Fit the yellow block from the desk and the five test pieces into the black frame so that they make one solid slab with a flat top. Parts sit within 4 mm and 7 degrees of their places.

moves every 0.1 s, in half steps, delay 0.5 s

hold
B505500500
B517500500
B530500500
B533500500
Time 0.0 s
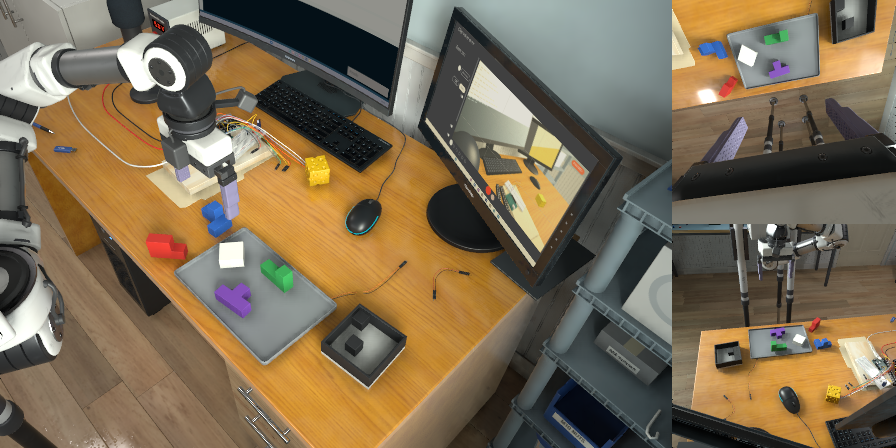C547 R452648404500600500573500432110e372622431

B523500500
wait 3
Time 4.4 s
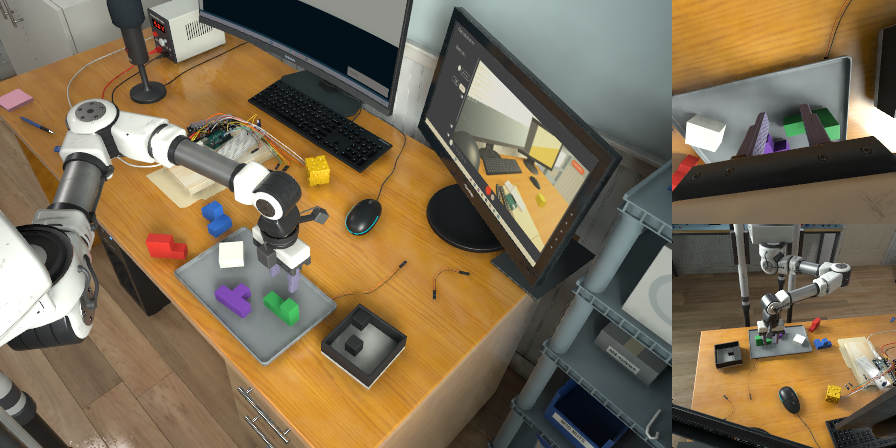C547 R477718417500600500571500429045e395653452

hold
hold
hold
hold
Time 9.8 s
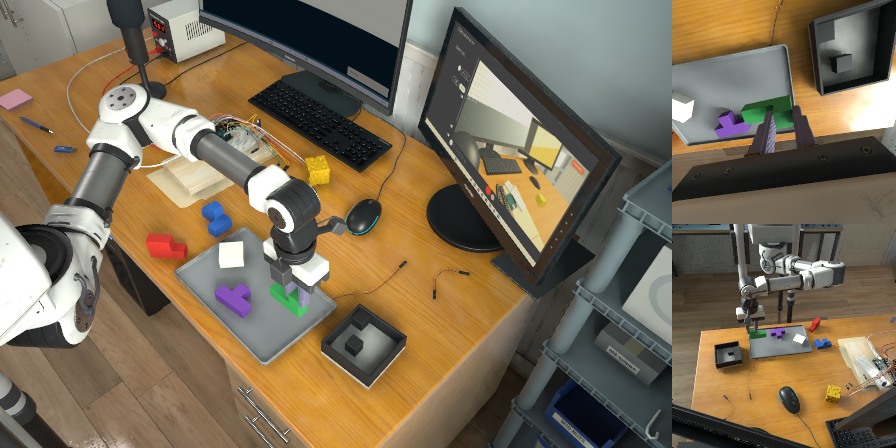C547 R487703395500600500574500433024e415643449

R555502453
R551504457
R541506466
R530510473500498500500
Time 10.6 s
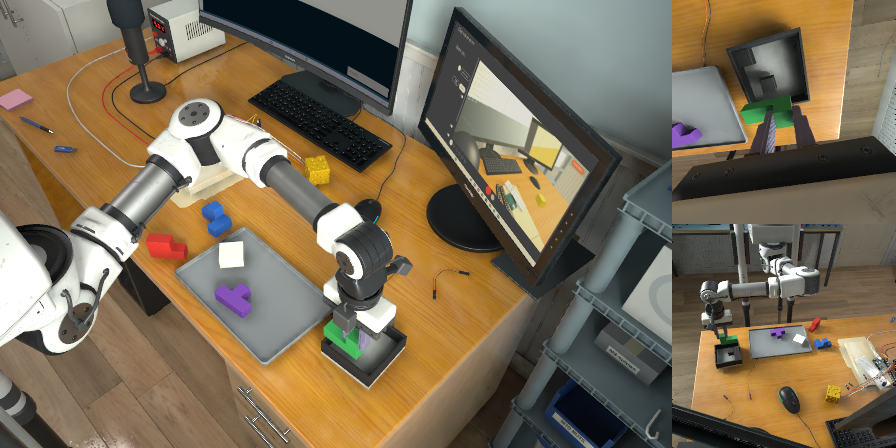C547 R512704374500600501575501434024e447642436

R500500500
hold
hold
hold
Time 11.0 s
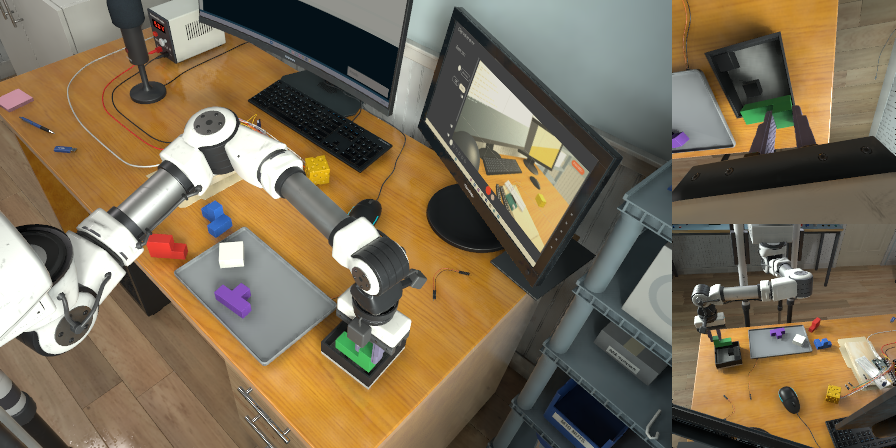C547 R516707370500600500576501435024e452643433

R502502499
R503504501
R503504501
R503506501
R503510501
R501512502
R500512500
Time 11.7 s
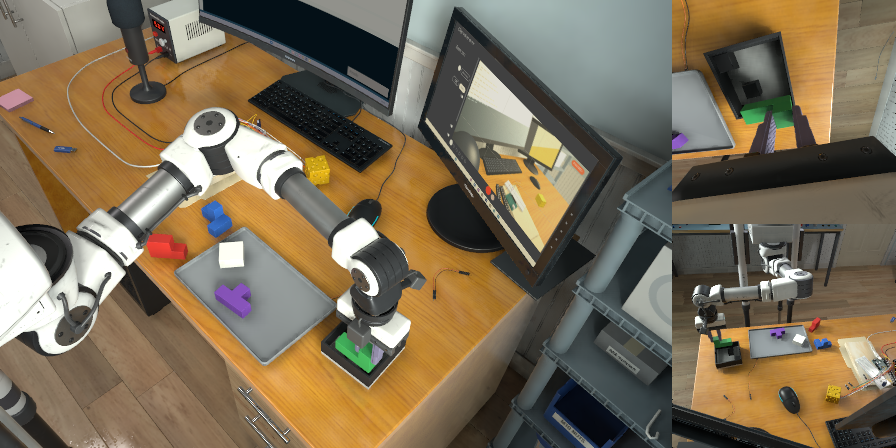C547 R517707370500600501576501435024e452644433

R500510500
R500510500
R500512500
R500512500
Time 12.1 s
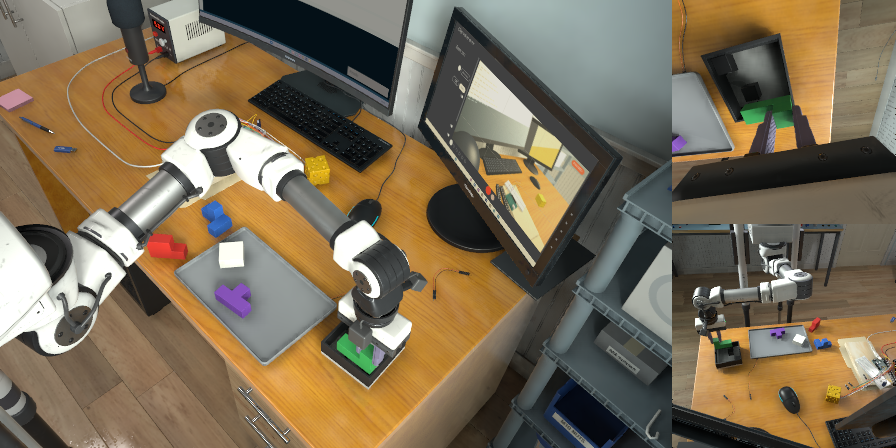C547 R517709371500600501576501435024e453645433

R500512500
R500512500
R500512500
R500512500
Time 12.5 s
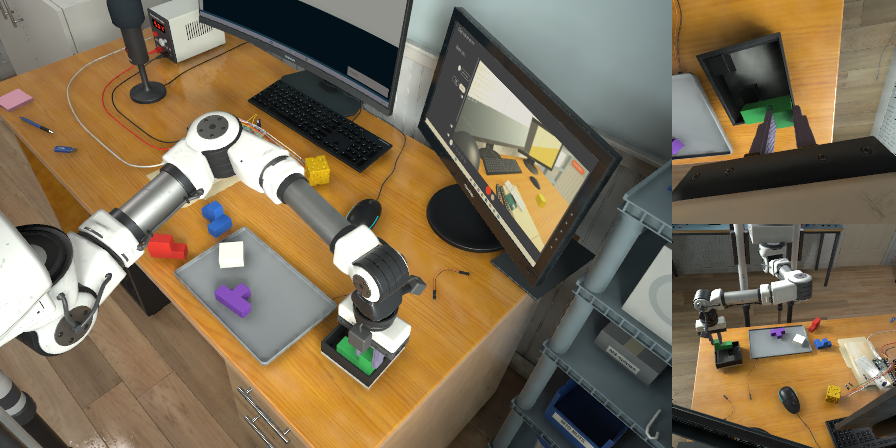C547 R517712371500600500576501435024e453646433

R500510500
R502510499
R502508499
R500506500
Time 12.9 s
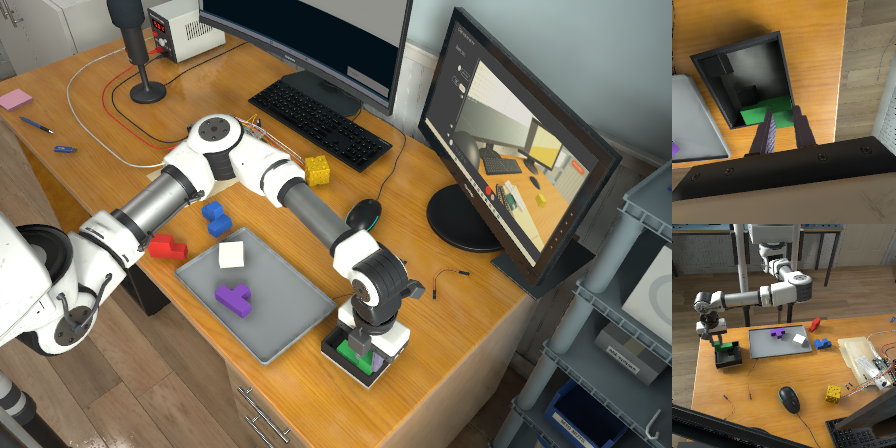C547 R517715371500600500576501435024e453647433

R499504498
hold
R500500500
hold
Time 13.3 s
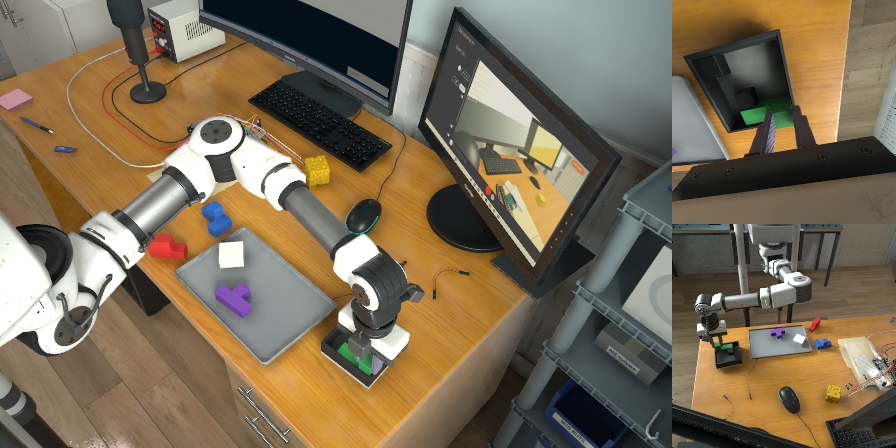C547 R517717371499600501576501435024e453648433

hold
hold
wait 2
R500500500500500500514
R500500500500500500510
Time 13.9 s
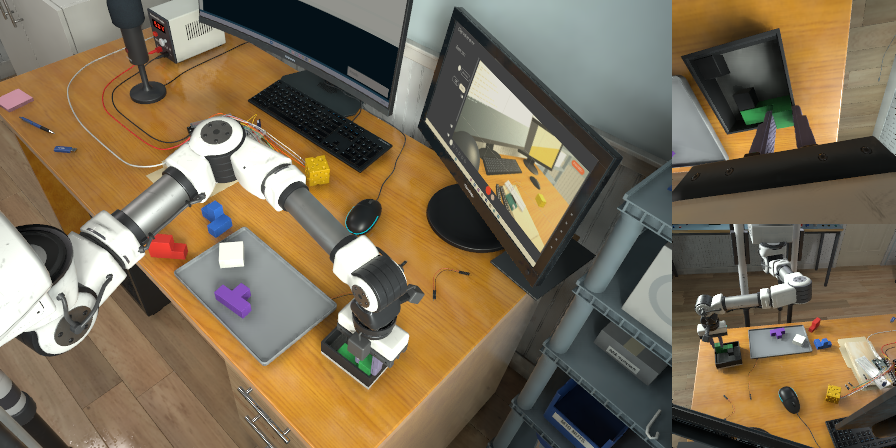C547 R517717371500600501576501435024e453649434

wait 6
R500492500500500500510
R500480500
R500466500
R499456503
R485454520
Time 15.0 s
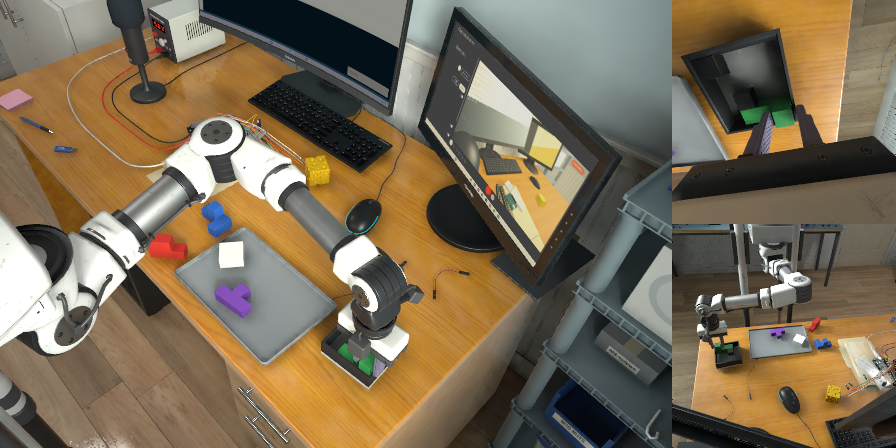C547 R517717371500600501576501435034e453649434

R472458539
R455476556
R446494564
R442500566
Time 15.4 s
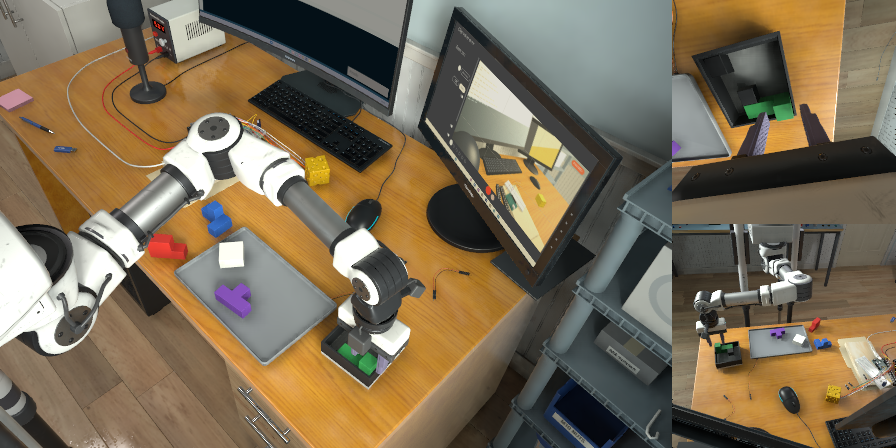C547 R517710371500600501576501435044e452645433

R443498568
R442498570
R440500571
R442500570
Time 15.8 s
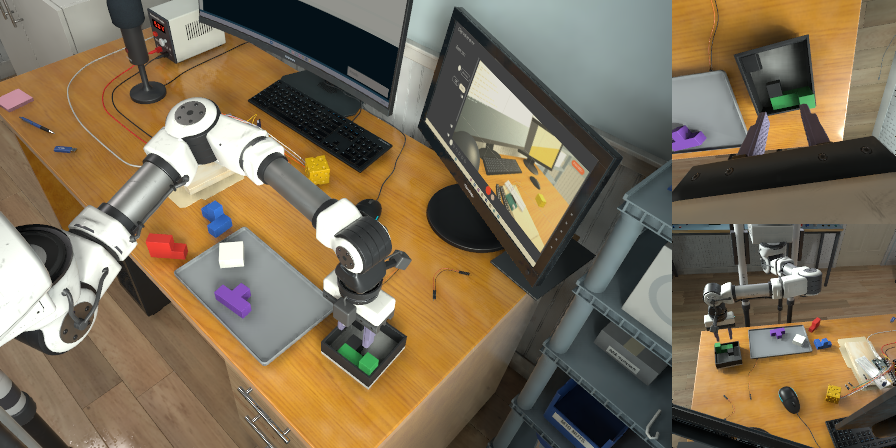C547 R508705382500600501576500435044e440642441

R443500568
R442500566
R442500566
R442502566
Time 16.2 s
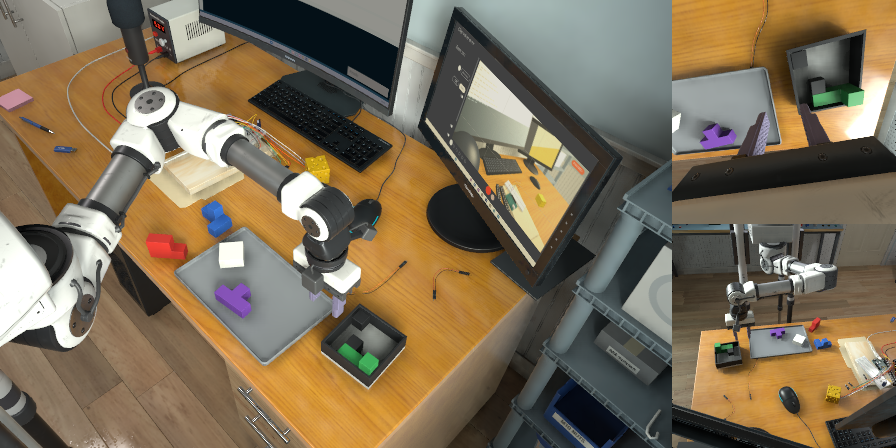C547 R495704397500600500576500435044e420643448

R442502566
R442500566
R442498566
R441498569
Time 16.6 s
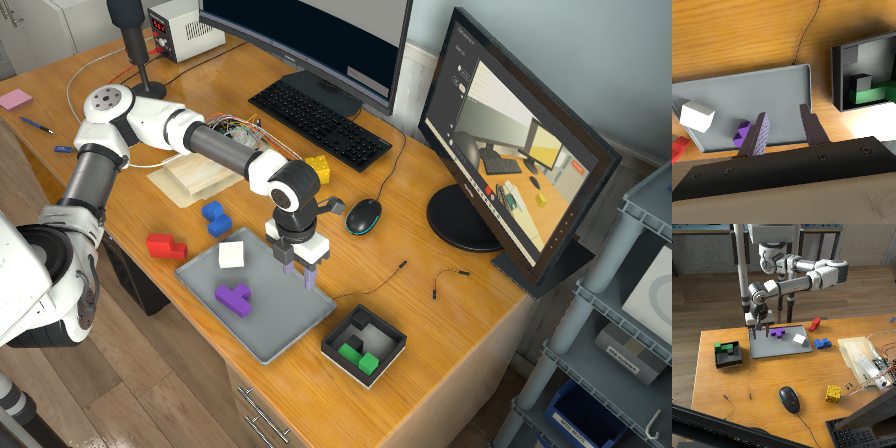C547 R482704412500600500576500435044e401645451

R442498570
R444498570
R444498570
R441500569
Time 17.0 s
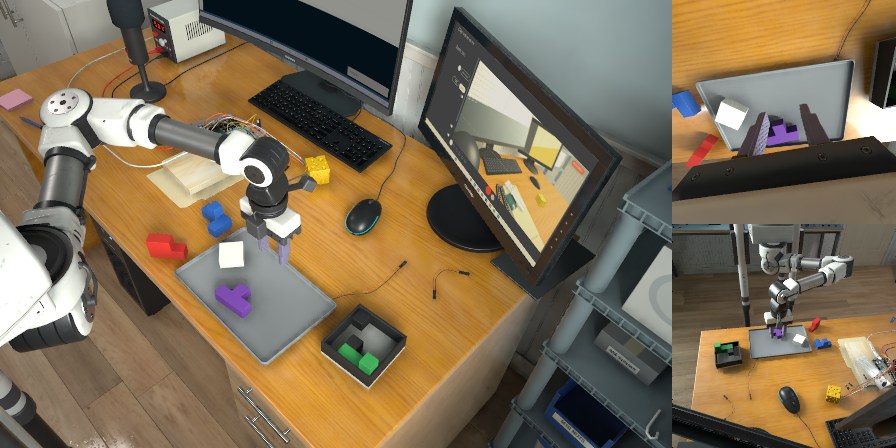C547 R471704425500600500576500435044e387646450

R441502569
R442502570
R442502570
R445504567
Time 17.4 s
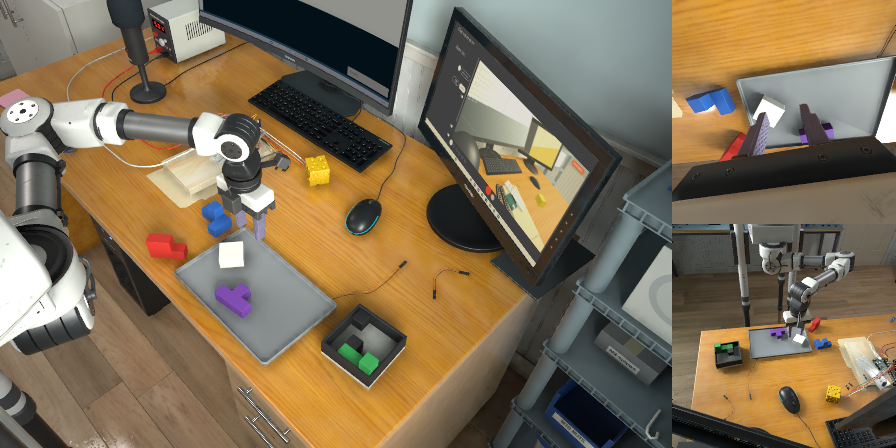C547 R457704442500600500576500435044e367649445

R451506562
R464516547
R477526530
R488528512
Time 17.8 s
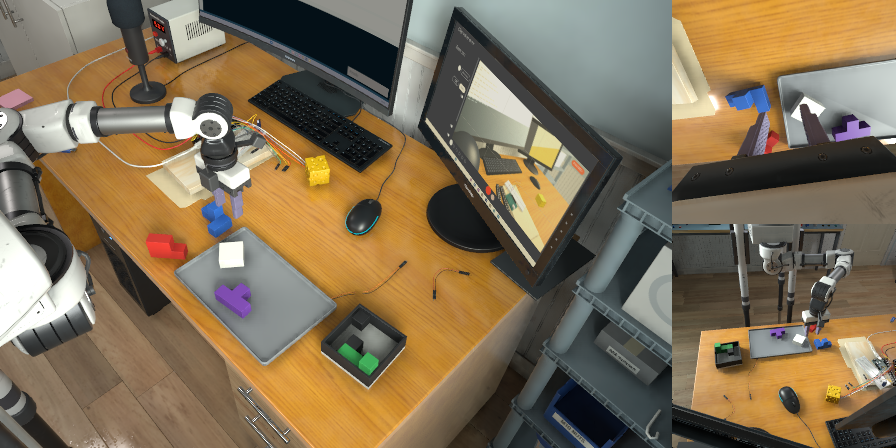C547 R444704457500600500576500435044e355652440

R497522503
R502512499
hold
hold
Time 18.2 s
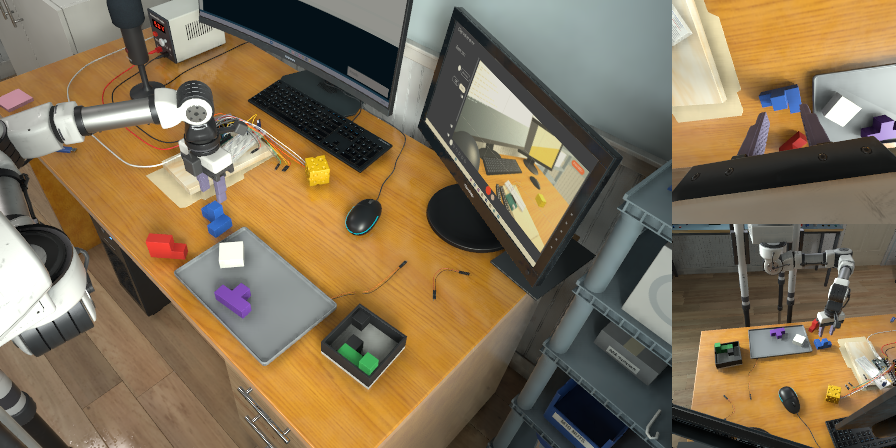C547 R436707467500600500576500435044e351653438

hold
hold
R500504500
R499510498
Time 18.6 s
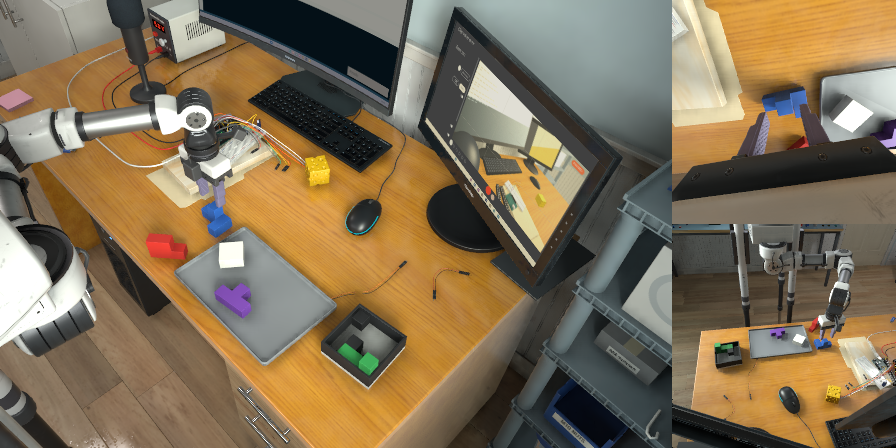C547 R435711468500600500576501435044e350656438

R497516499
R498520501
R500524500500498500500
R502524499
R502520499
R500514500
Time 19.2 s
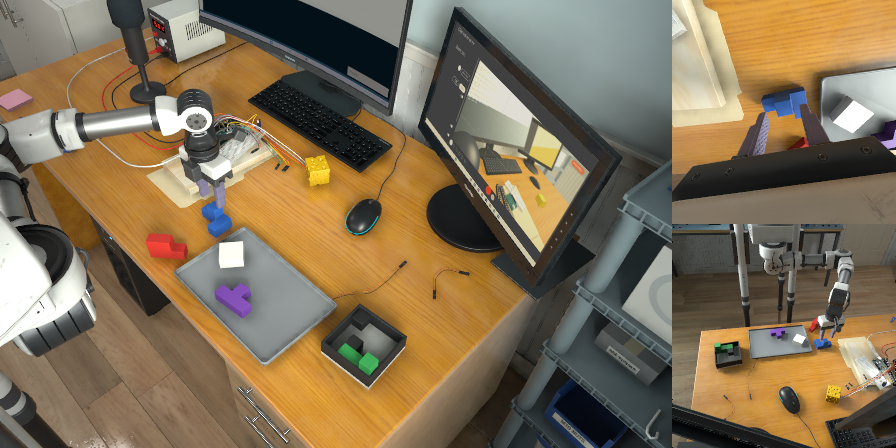C547 R435712468500600500576501435044e350657438

hold
hold
R500500500500500500468
hold
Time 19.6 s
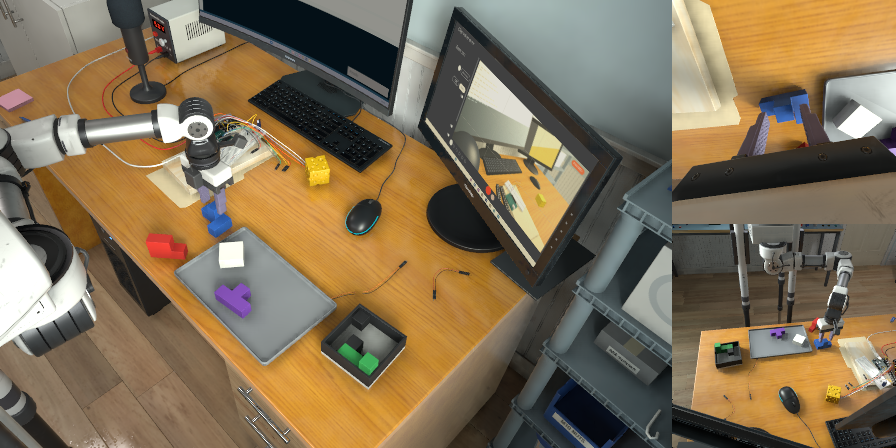C547 R435717468500600500577500436044e350659438

hold
hold
hold
hold
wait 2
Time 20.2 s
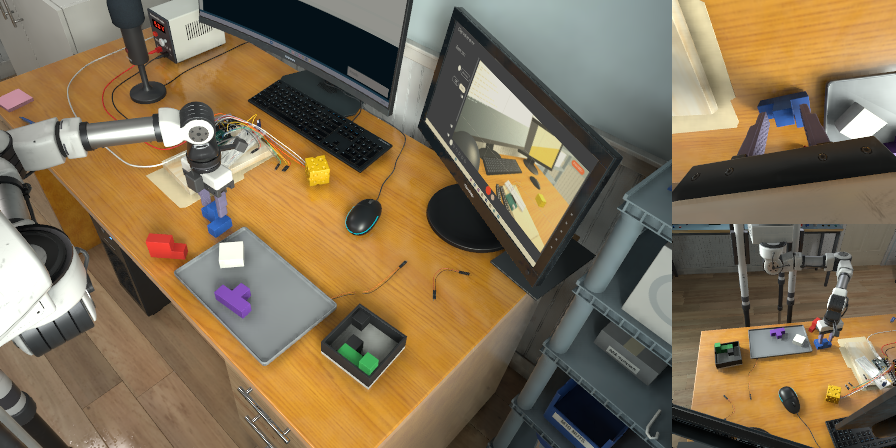C547 R435719468500600500576501436044e350659438

R499490498
R499480498
R500468500
R502456499
R506440493500498500500
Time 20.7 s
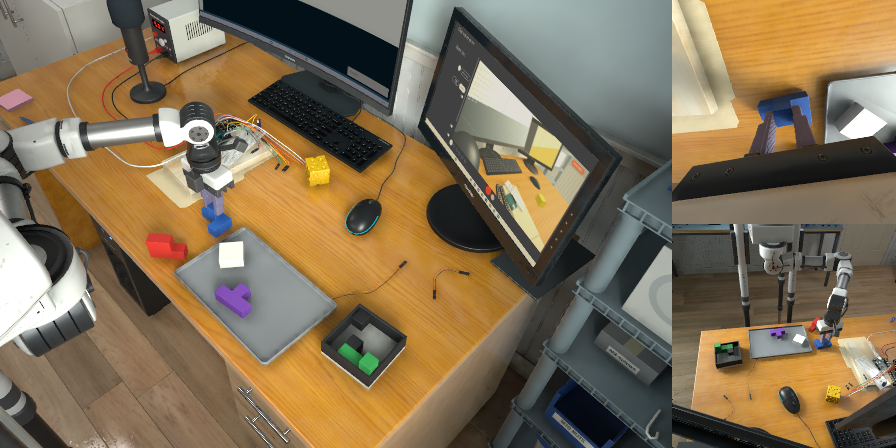C547 R435719468500600500576501436024e350659438

R513434485500492500500
R531454466500480500500
R548480447500470500500
R556494439500466500500
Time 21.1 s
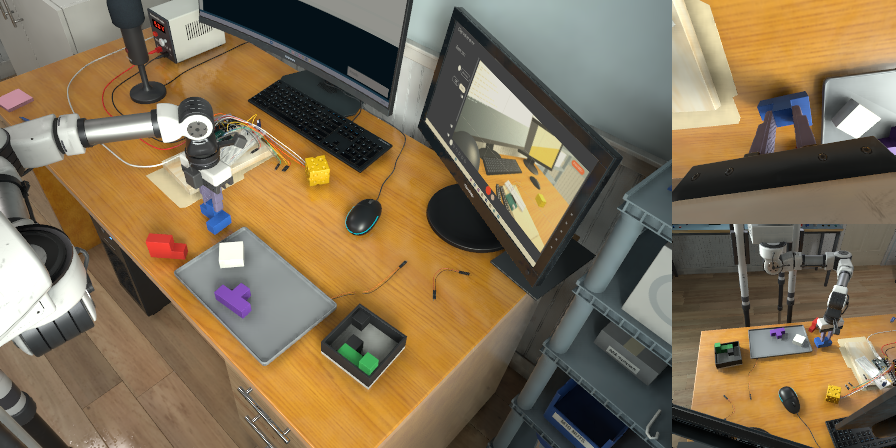C547 R435713468500600501576501436024e350656438

R553498438500466500500
R552500437497464499500
R553500438497464499500
R553502438500464500500
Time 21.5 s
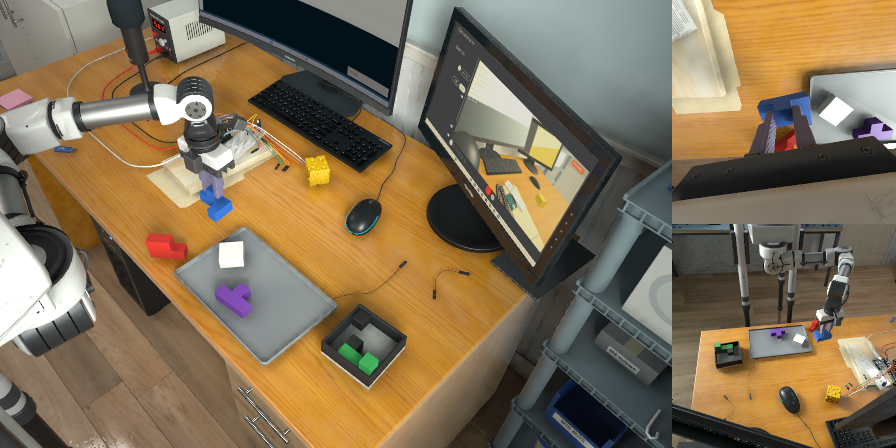C547 R439702464500600501581501442024e352650438

R555502438500464500500
R557498437500464500500
R557498437499464498500
R555498438499466498500
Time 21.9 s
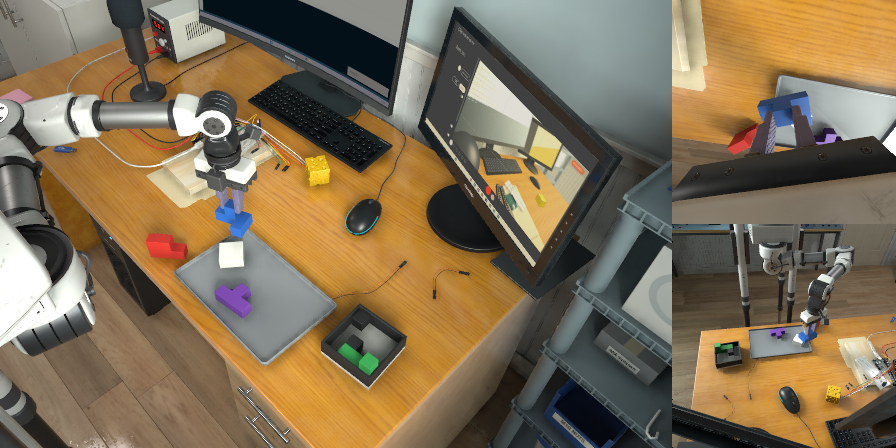C547 R452702448499600500595501468024e364646443

R555500438500466500500
R558500438500464500500
R558500440499464498500
R558500438499464498500
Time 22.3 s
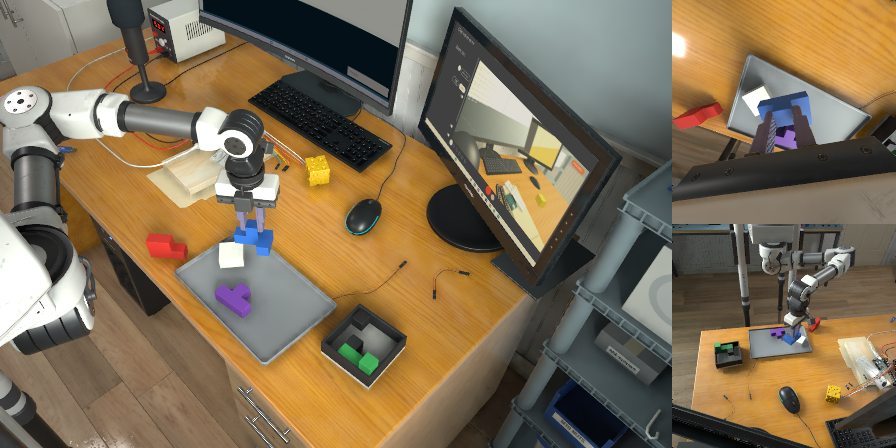C547 R464702435499600501600501495024e377641447

R557500437500464500500
R557498437500464500500e582496496
R557498437499464498500e582518498
R557500437499464498500e582512491
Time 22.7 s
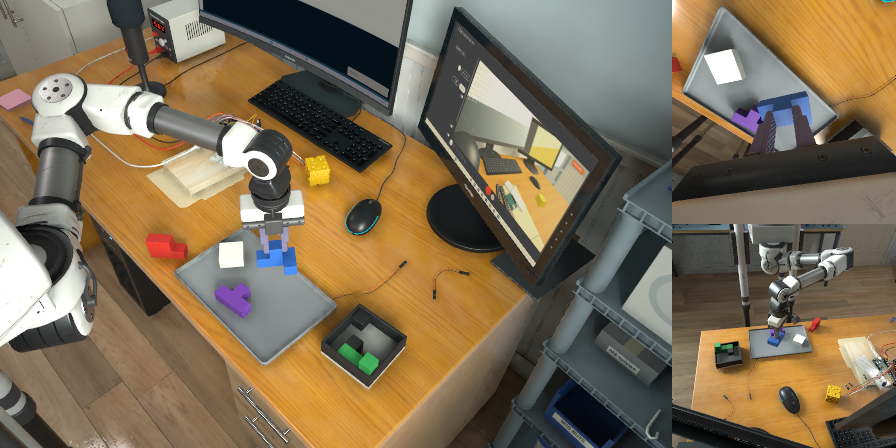C547 R477702421499600500598501522024e394636448

R558502438500466500500e582498482
R556502439500466500500
R552504445499468498500
R540512458499476498500
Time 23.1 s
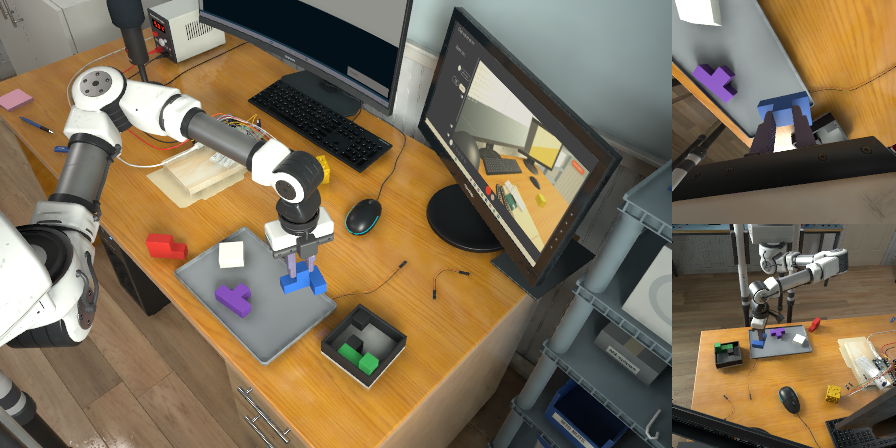C547 R489702407499600500588501547024e412636448

R526520470500484500500
R512522483500492500500
R502520495
R499512498
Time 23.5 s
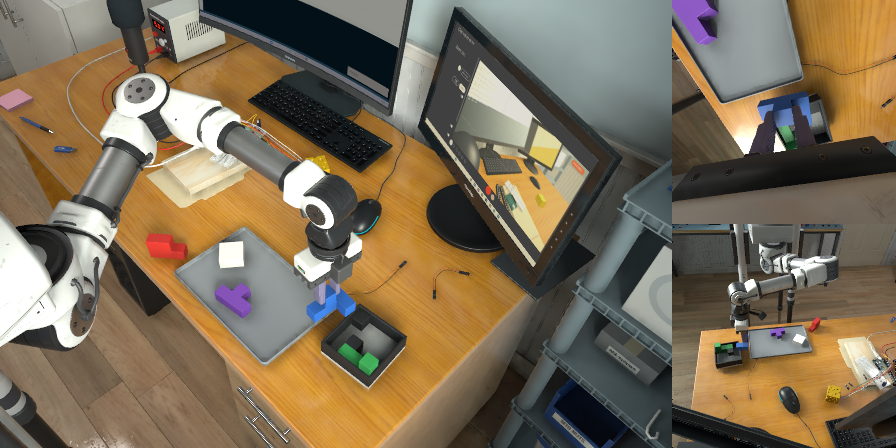C547 R500702395499600500575501566024e425635444

hold
hold
hold
hold
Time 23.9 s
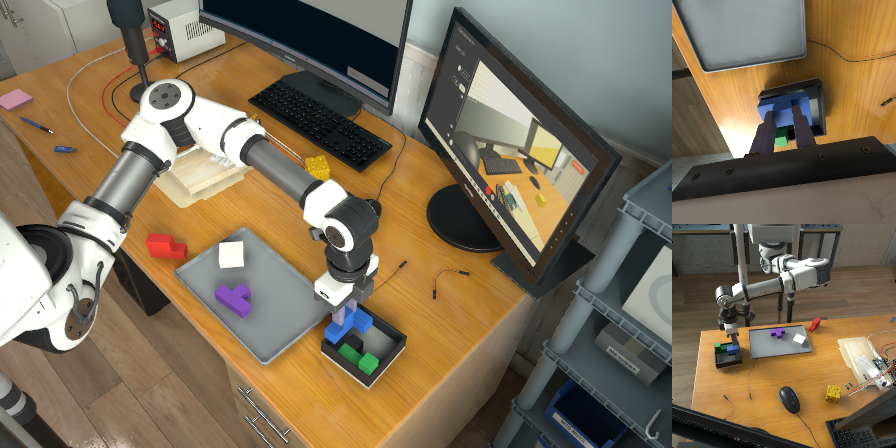C547 R507706388499600500565501576024e435636441

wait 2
R501502502
R501506502
R501508502
R500510500
R499512498
R499512498
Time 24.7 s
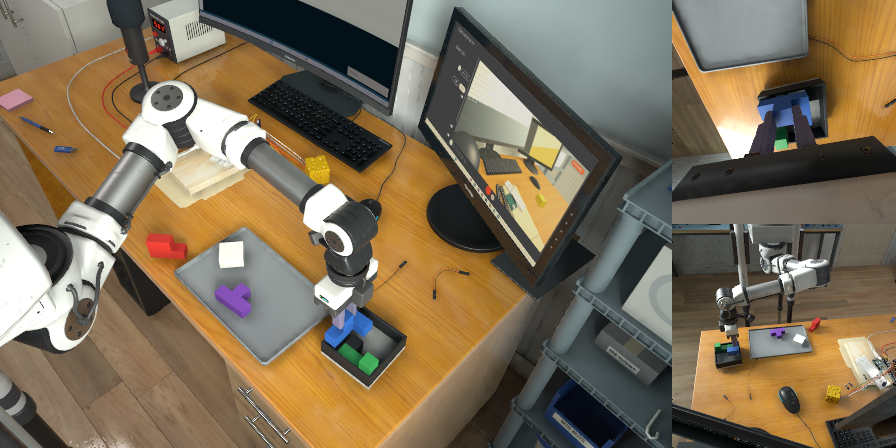C547 R507707388499600500565501576024e435636441

R500512500
R500510500
R502510499
R502510499
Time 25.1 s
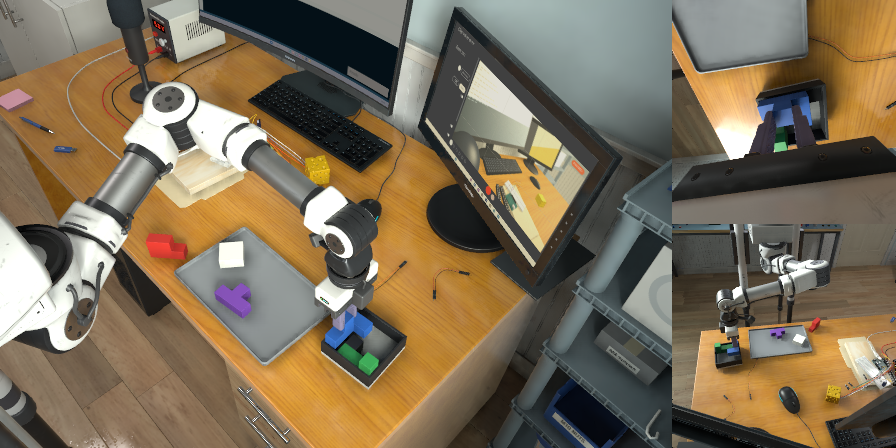C547 R507710388499600499565501576024e435637441

R500510500
R498510501
R498510501
R500510500
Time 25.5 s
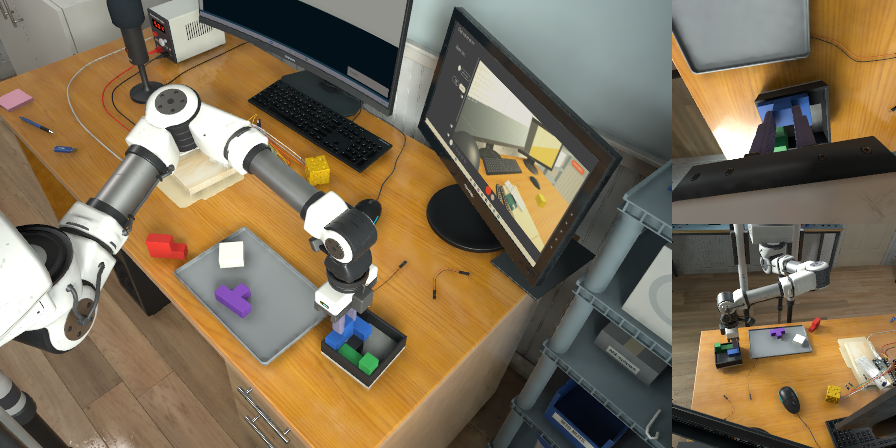C547 R507712388499600499565501576024e435638441

R500510500
R500508500
R500506500
R500504500
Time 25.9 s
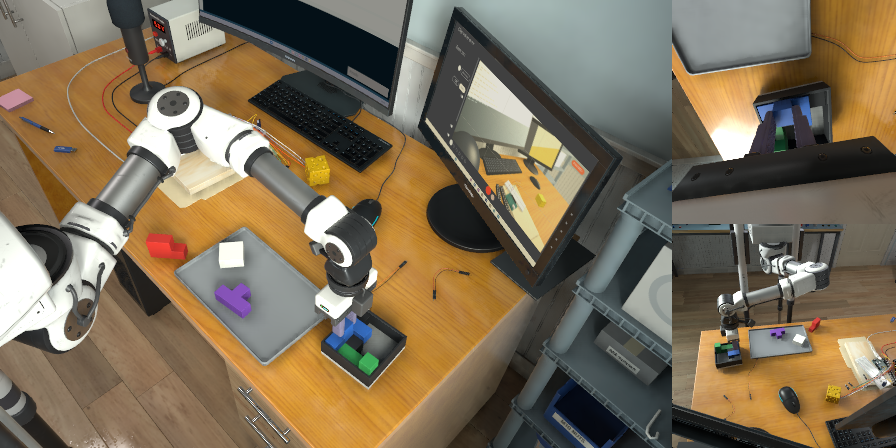C547 R507714388499600499565501576024e436640442

hold
R500502500
hold
hold
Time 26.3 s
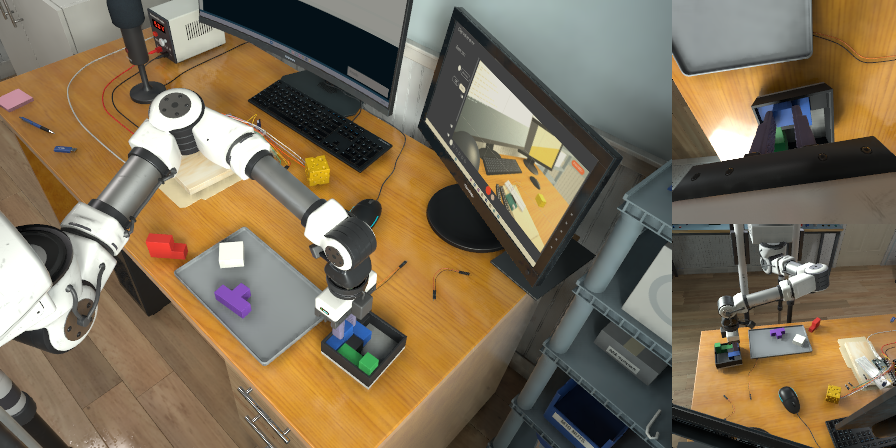C547 R507716388499600499565501576024e436640442

hold
R500500500500500500514
R500500500500500500510
hold
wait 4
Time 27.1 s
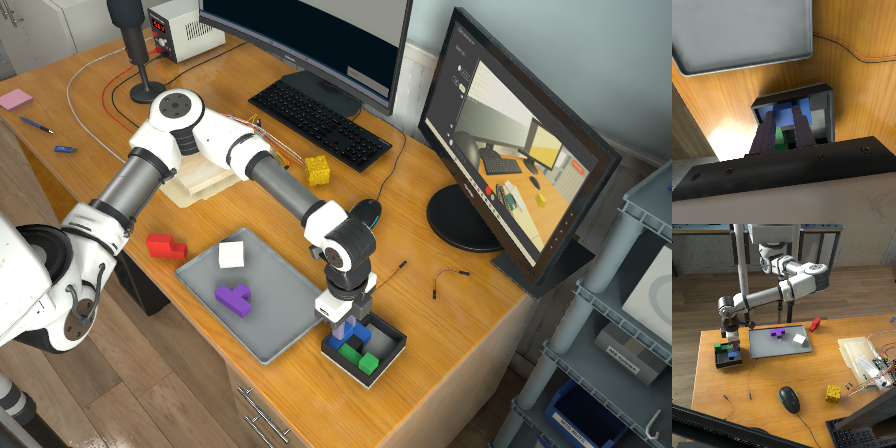C547 R507717388499600500565501576024e436640442

hold
R500492500
R500480500
R498464501
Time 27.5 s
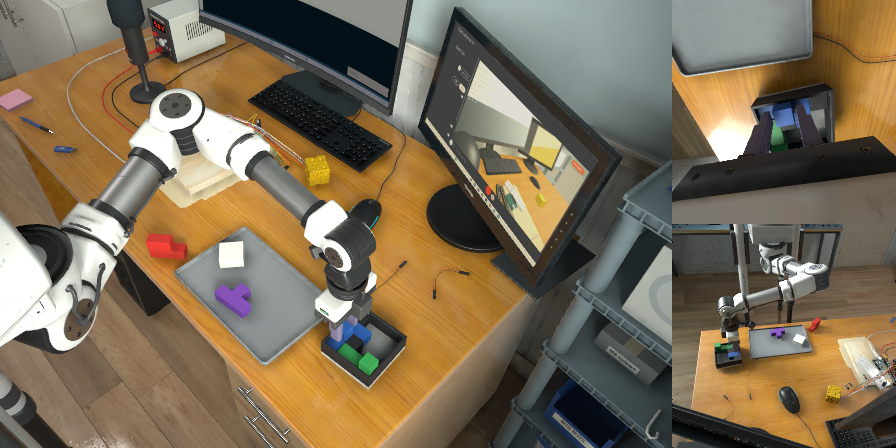C547 R507717388499600500565501576034e436640442

R495452502500502500536
R476452515500506500500
R453458528500512500500
R436476538500518500500
R425494543500522500500
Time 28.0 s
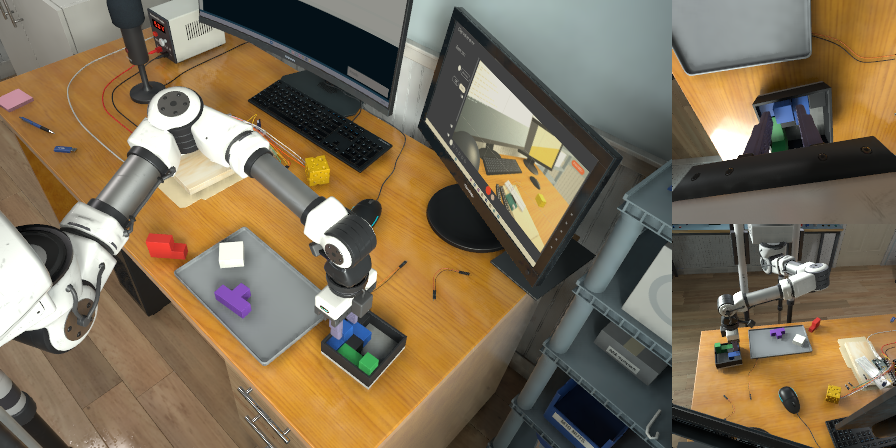C547 R507714388499600500565501576034e436639442

R421502545501522502500
R420502545501522502500
R420504545498524501500
R422504546498524501500
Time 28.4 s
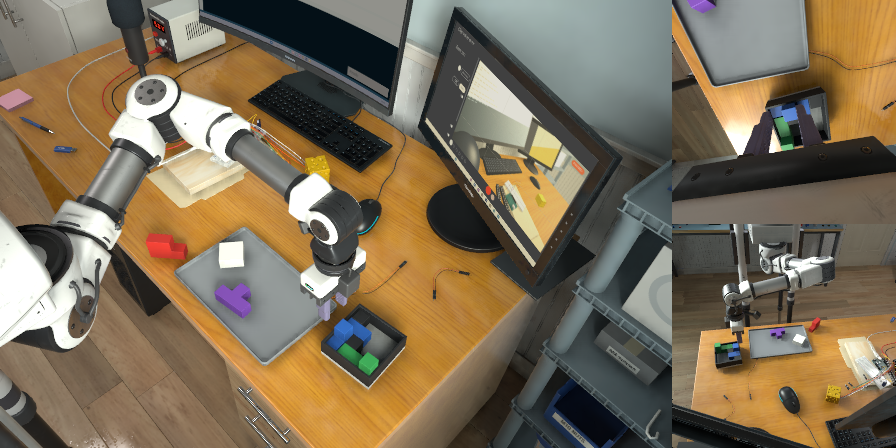C547 R498704393500600500572500570045e424634444

R420502547501522502500
R420500547501522502500
R420500545500522500500
R420500545500522500500
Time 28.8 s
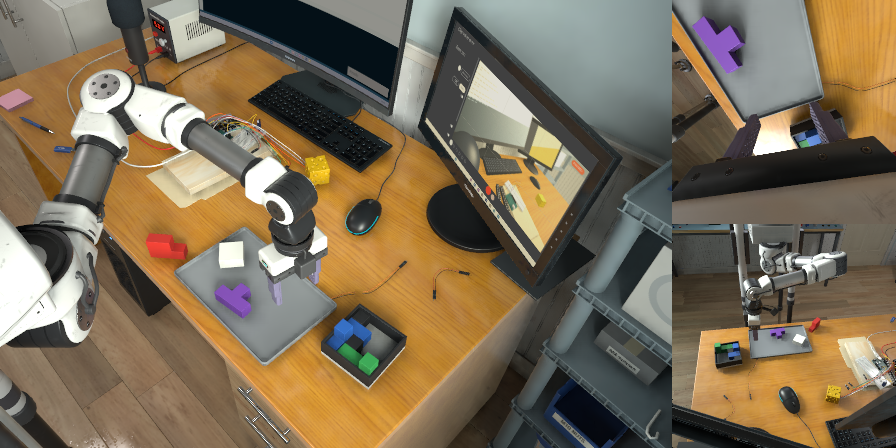C547 R480704403500600500583500556070e402637449

R419500544501522502500
R421500543501522502500
R421500545501522502500
R420500545501524502500
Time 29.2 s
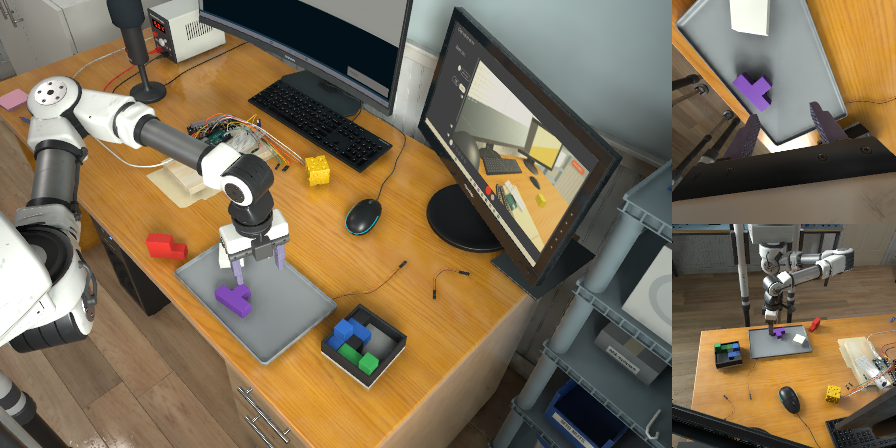C547 R462704413500600500591500541070e379641447

R419500544500524500500
R418502542500522500500
R416502543501522502500
R417498545501522502500
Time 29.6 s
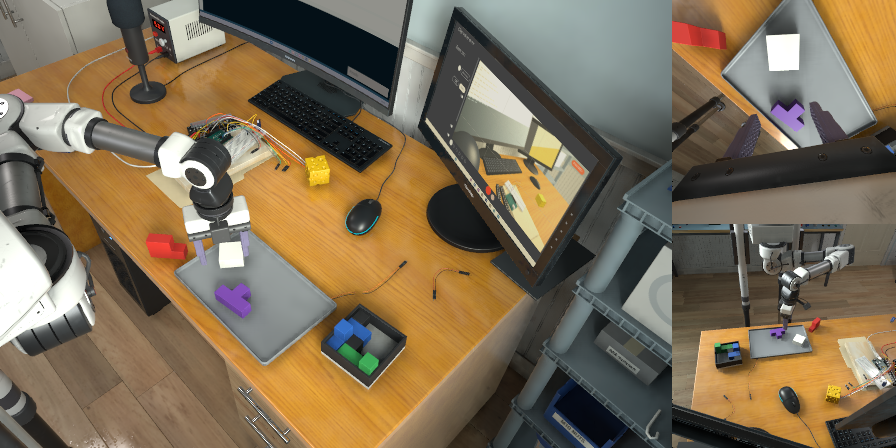C547 R445704423500600500597500525070e356646440

R421500545501522502500
R431504541501520502500
R450518530500514500500
R469532519500508500500
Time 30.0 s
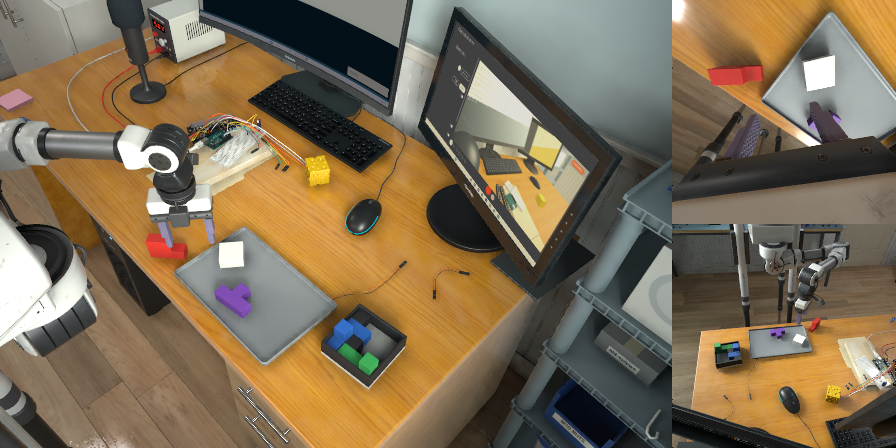C547 R427704433500600500600500508070e337652426

R485532511501504502500
R495522504
R500512500
hold
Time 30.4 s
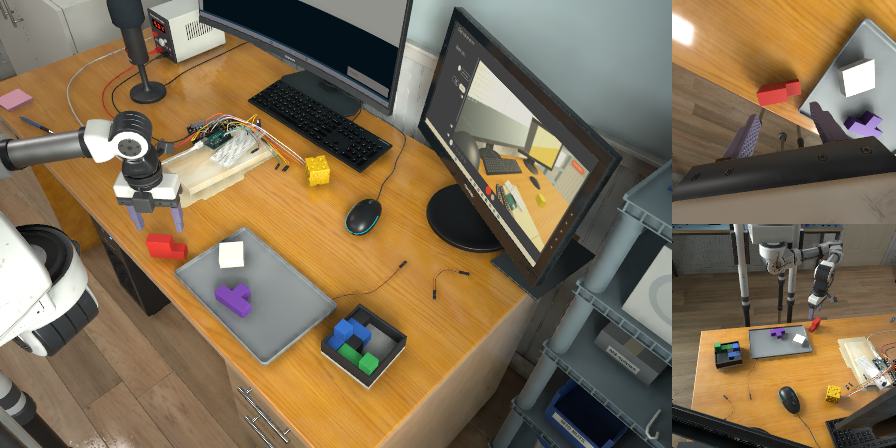C547 R412706441500600500600500493070e326658414

hold
hold
hold
R503504501
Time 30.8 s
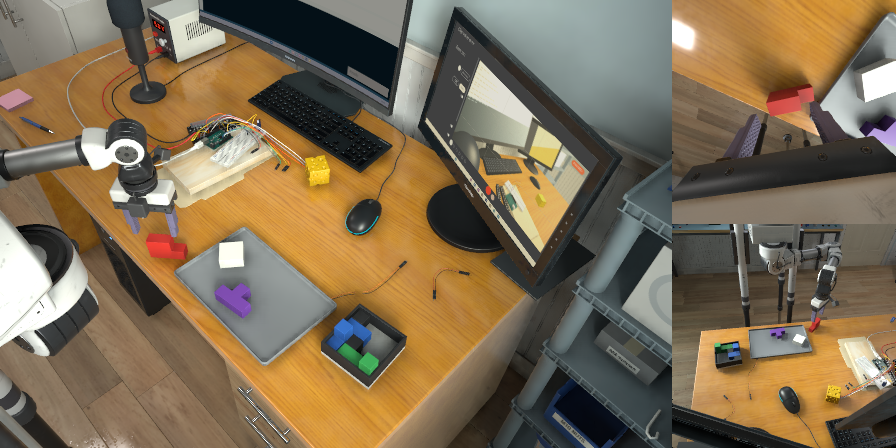C547 R410711442499600500600501491070e325660413

R503508501
R501514502
R501520502
R501524502
R501526502
R501520502
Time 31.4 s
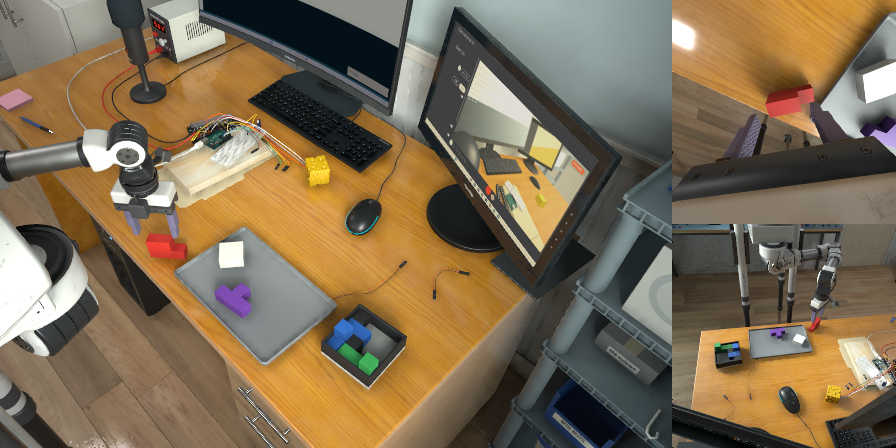C547 R410712442499600501600501492070e325661414

R503512501
R502504499500498500500
hold
hold
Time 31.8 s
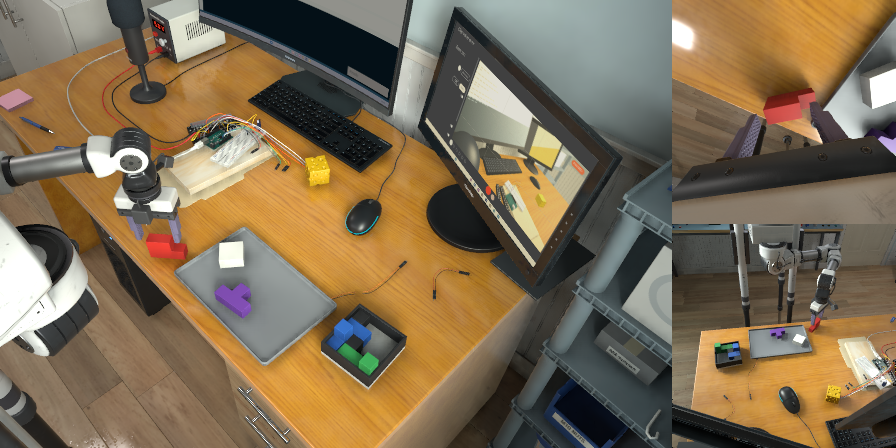C547 R410717443499600500600501492070e325663414

R500500500500500500467
hold
hold
hold
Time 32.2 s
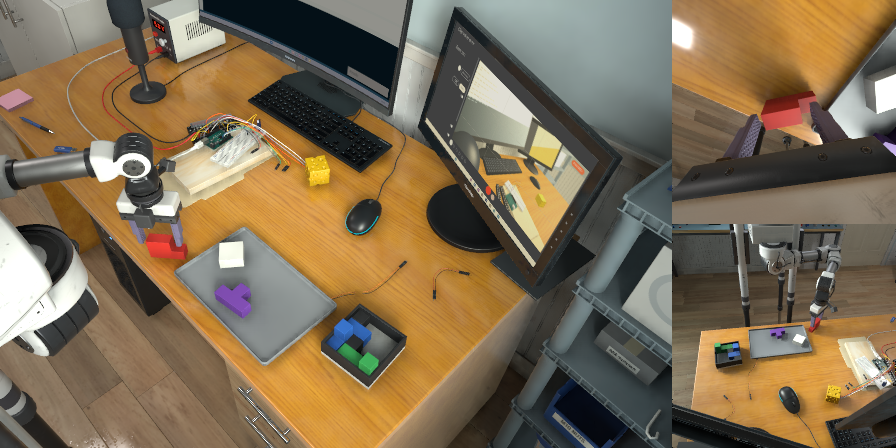C547 R411719443499600500600501492070e325664414

hold
hold
hold
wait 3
R500492500
